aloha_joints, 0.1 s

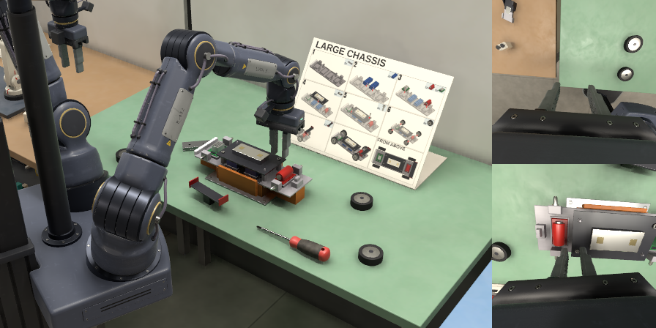R joints -43 58 -35 71 11 64 164, 544 -9 108, 0 0 -100, -51 86 0, 20. L joints 14 -10 -38 103 -20 70 -27, 199 521 218, 0 0 -100, 37 -93 0, 48. Torso joints 531. Base. Camera -327 -1349 1101, 42 73 -54, 86 -50 -1
[0.241, -0.178, -0.665, 1.796, -0.342, 1.222, -0.463, 0.44, -0.743, 1.006, -0.608, 1.247, 0.197, 1.120, 2.866, 0.18, 0.531, 0.000, 0.000, 0.000]

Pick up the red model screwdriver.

[0.241, -0.181, -0.662, 1.794, -0.344, 1.228, -0.460, 0.44, -0.713, 0.894, -0.587, 1.372, 0.128, 1.078, 2.603, 0.49, 0.529, 0.000, 0.000, 0.000]
